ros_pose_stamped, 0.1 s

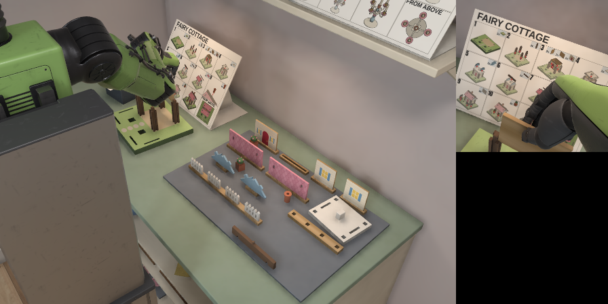R 559 -582 1012, 30 0 -95, 2 -100 0, 1, tips 15 38 125, 24 55 125, 7 53 125, -10 43 56. Base. Camera -744 92 1859, 62 -46 -64, -59 -81 1
pose: {position: {x: 0.5587, y: -0.5816, z: 1.0120}, orientation: {x: -0.988, y: -0.010, z: -0.152, w: 0.000}}
gripper: {position: 0.0009}
thumb: {thumb_x: 0.0154, thumb_y: 0.0382, thumb_z: 0.1249}
index: {index_x: 0.0236, index_y: 0.0546, index_z: 0.1252}
middle: {middle_x: 0.0068, middle_y: 0.0535, middle_z: 0.1251}
ring: {ring_x: -0.0099, ring_y: 0.0428, ring_z: 0.0556}
base: {forward: 0.0000, left: 0.0000, turn_left: 0.000}

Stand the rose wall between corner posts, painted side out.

pose: {position: {x: 0.5582, y: -0.5816, z: 0.9999}, orientation: {x: -0.988, y: -0.009, z: -0.152, w: 0.000}}
gripper: {position: 0.0000}
thumb: {thumb_x: 0.0157, thumb_y: 0.0552, thumb_z: 0.1189}
index: {index_x: 0.0219, index_y: 0.0460, index_z: 0.1217}
middle: {middle_x: 0.0054, middle_y: 0.0433, middle_z: 0.1196}
ring: {ring_x: -0.0099, ring_y: 0.0428, ring_z: 0.0555}
base: {forward: 0.0001, left: 0.0000, turn_left: 0.000}
